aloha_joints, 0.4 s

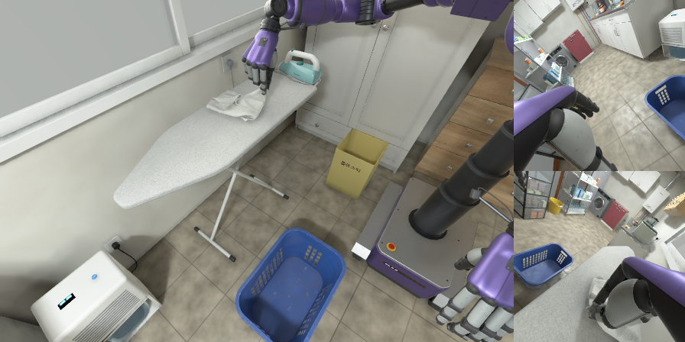R joints -47 48 63 93 90 -71 -47, 324 -982 965, -1 0 -100, 98 17 -1, 0, tips 27 67 219, 29 94 221, 11 79 109, -18 75 98, -39 73 89. L joints 20 5 -49 100 -10 -85 49, 662 -5 791, 0 0 -100, -100 0 0, 168, tips 26 18 216, 37 -182 218, 7 -183 219, -22 -184 213, -49 -181 180. Torso joints 602. Camera 1195 -330 1591, -51 -42 -75, -62 78 -1
[0.358, 0.086, -0.847, 1.750, -0.176, -1.481, 0.853, 1.00, 0.026, 0.018, 0.216, 0.037, -0.182, 0.218, 0.007, -0.183, 0.219, -0.022, -0.184, 0.213, -0.049, -0.181, 0.180, -0.828, 0.840, 1.108, 1.621, 1.575, -1.241, -0.823, 0.00, 0.027, 0.067, 0.219, 0.029, 0.094, 0.221, 0.011, 0.079, 0.109, -0.018, 0.075, 0.098, -0.039, 0.073, 0.089, 0.602]

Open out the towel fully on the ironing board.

[0.356, 0.086, -0.848, 1.749, -0.177, -1.478, 0.854, 1.00, 0.026, 0.018, 0.216, 0.037, -0.182, 0.218, 0.007, -0.183, 0.219, -0.022, -0.184, 0.213, -0.049, -0.181, 0.180, -0.840, 0.834, 1.113, 1.632, 1.573, -1.234, -0.812, 0.00, 0.030, 0.106, 0.204, 0.035, 0.056, 0.205, 0.011, 0.078, 0.110, -0.018, 0.075, 0.097, -0.038, 0.072, 0.089, 0.604]
